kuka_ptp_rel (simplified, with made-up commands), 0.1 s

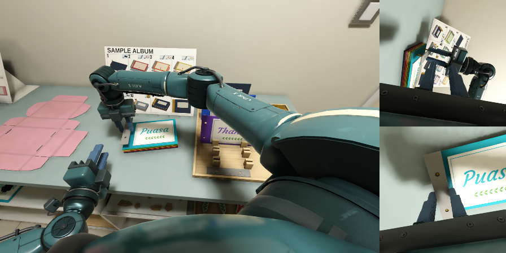R joints 81 13 -84 56 -100 89 -110, 588 -97 64, 0 -2 -100, -47 -88 2, 27. L joints 69 34 -110 121 146 66 -160, 472 5 114, 88 -47 -9, 11 2 99, 26. Torso joints 354. Base. Head -36 44. Camera 96 -48 486, 58 -42 -70, -59 -81 0

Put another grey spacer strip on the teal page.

R: PTP_REL {A1 -0.10, A2 0.02, A3 -0.04, A4 -0.03, A5 -0.05, A6 -0.11, A7 -0.04}
R: GRIP(16.8)
